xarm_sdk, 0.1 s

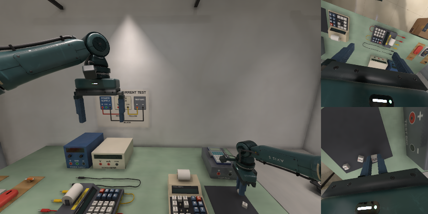R 552 -393 37, 0 0 -100, 96 -27 0, 17. L 485 159 407, 0 0 -100, 0 100 0, 110. Base. Camera 122 -5 513, 98 -5 -20, -5 -100 0
right.set_servo_cartesian([551.9, -393.1, 36.8, 179.8, -0.2, 74.5])
right.set_gripper_position(131)
left.set_servo_cartesian([485.0, 159.3, 406.7, -180.0, -0.1, -179.9])
left.set_gripper_position(850)
base.move(0.0, 0.0, 0.0)

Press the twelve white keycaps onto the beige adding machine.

right.set_servo_cartesian([547.4, -365.9, 48.7, 180.3, -0.1, 75.5])
right.set_gripper_position(68)
left.set_servo_cartesian([484.9, 159.4, 406.8, -179.9, -0.1, -179.9])
base.move(-0.1, 0.1, 0.0)
